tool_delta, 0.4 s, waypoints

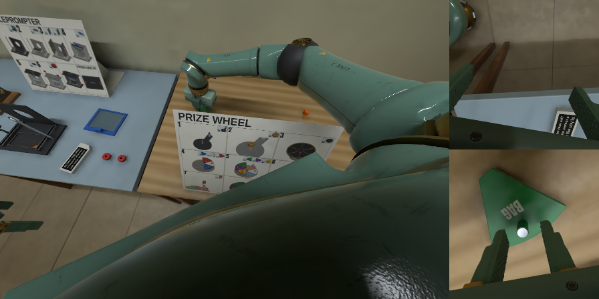R -91 522 425, 0 100 -1, 94 0 -35, 38. L -548 442 15, 0 100 0, -91 0 41, 110. Base. Camera 568, 0 90 43, 100 0 0

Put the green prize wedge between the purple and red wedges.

R501500521500500500500 L500500500 B500500500
